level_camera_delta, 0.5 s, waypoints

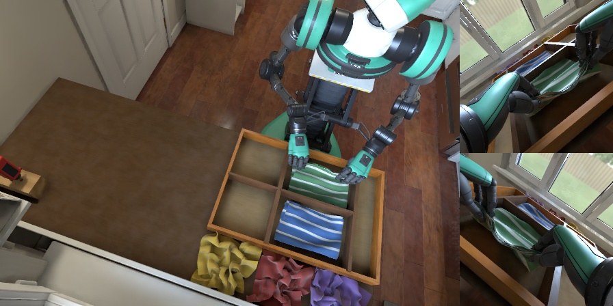R 358 984 484, 17 94 -30, -6 -30 -95, 1, tips 15 35 127, 22 51 126, 4 51 127, -13 47 122, -27 49 109. L 507 984 439, -31 94 -14, 50 29 82, 0, tips 15 -38 126, 21 -55 127, 2 -51 126, -12 -46 122, -28 -49 109. Base. Camera 1764, 6 88 47, 100 -7 0

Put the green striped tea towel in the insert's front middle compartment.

R502507509505500500499t501524492i498489496m501491496r500500500l500500500 L503505509504500498500t504461481i498523490m503511494r501503498l500500500
